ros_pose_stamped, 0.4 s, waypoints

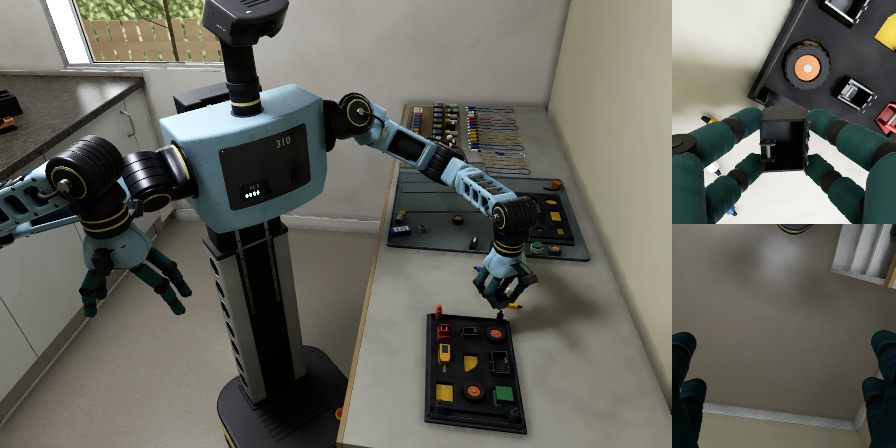R 329 -334 389, 0 0 -100, 57 82 0, 112, tips 19 -66 131, 19 66 131, -19 66 131, -19 -66 131. L 471 355 106, 0 0 -100, -25 -97 0, 26, tips 18 22 130, 19 -21 131, -19 -21 131, -19 22 131. Base. Camera 942 -360 881, -69 43 -58, 56 83 -5
right_pose: {position: {x: 0.3288, y: -0.3342, z: 0.3895}, orientation: {x: 0.300, y: 0.954, z: -0.001, w: 0.001}}
right_gripper: {position: 0.1117}
right_thumb: {thumb_x: 0.0186, thumb_y: -0.0659, thumb_z: 0.1311}
right_index: {index_x: 0.0186, index_y: 0.0658, index_z: 0.1312}
right_middle: {middle_x: -0.0186, middle_y: 0.0658, middle_z: 0.1312}
right_ring: {ring_x: -0.0186, ring_y: -0.0657, ring_z: 0.1312}
left_pose: {position: {x: 0.4714, y: 0.3553, z: 0.1056}, orientation: {x: -0.992, y: 0.128, z: 0.001, w: 0.001}}
left_gripper: {position: 0.0265}
left_thumb: {thumb_x: 0.0181, thumb_y: 0.0218, thumb_z: 0.1302}
left_index: {index_x: 0.0186, index_y: -0.0209, index_z: 0.1306}
left_middle: {middle_x: -0.0186, middle_y: -0.0208, middle_z: 0.1310}
left_ring: {ring_x: -0.0186, ring_y: 0.0218, ring_z: 0.1305}
base: {forward: 0.0000, left: 0.0000, turn_left: 0.000}

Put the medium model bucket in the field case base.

right_pose: {position: {x: 0.3288, y: -0.3346, z: 0.3893}, orientation: {x: 0.300, y: 0.954, z: 0.000, w: 0.001}}
right_index: {index_x: 0.0186, index_y: 0.0657, index_z: 0.1312}
right_middle: {middle_x: -0.0186, middle_y: 0.0657, middle_z: 0.1312}
left_pose: {position: {x: 0.5245, y: 0.1855, z: 0.1053}, orientation: {x: -0.948, y: 0.319, z: -0.002, w: 0.000}}
left_gripper: {position: 0.0114}
left_thumb: {thumb_x: 0.0181, thumb_y: 0.0107, thumb_z: 0.1267}
left_index: {index_x: 0.0186, index_y: -0.0030, index_z: 0.1246}
left_middle: {middle_x: -0.0186, middle_y: -0.0018, middle_z: 0.1230}
left_ring: {ring_x: -0.0186, ring_y: 0.0039, ring_z: 0.1247}
base: {forward: -0.0001, left: 0.0000, turn_left: 0.000}
